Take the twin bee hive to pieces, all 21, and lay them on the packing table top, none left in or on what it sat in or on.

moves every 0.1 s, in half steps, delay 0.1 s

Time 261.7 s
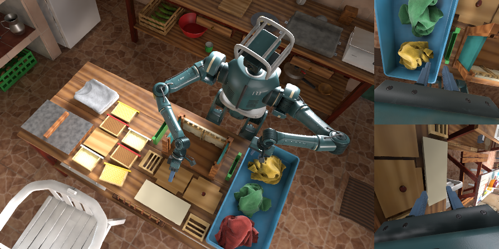C562 R502850356478580445485441420047e485795454 L610825376499600500413499549030e685768369

R516440547516470504500
R515442551516468504497
R511450556518468505500e485460535
R508460557518468505500
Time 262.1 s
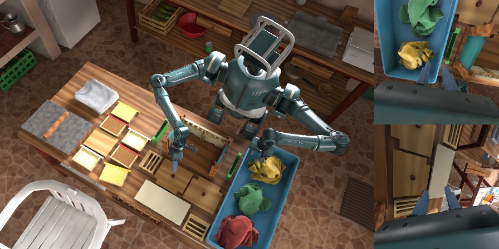C562 R505839365486585449502449414040e482789459 L610825376499600500413499549030e685768369

R506472558518468505500
R503482559518468505497
R502492561518470505500
R502496563518470505500
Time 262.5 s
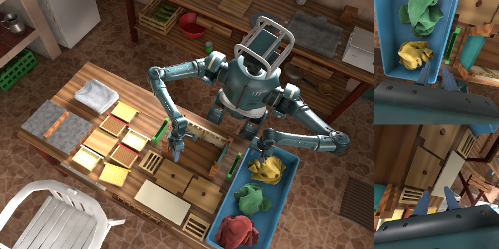C562 R506834377493590458524460411037e479784467 L610825376499600500413499549030e685768369

R501498565518468505500
R498498566518468505497
R497502565518468505507
R495502564518470505500
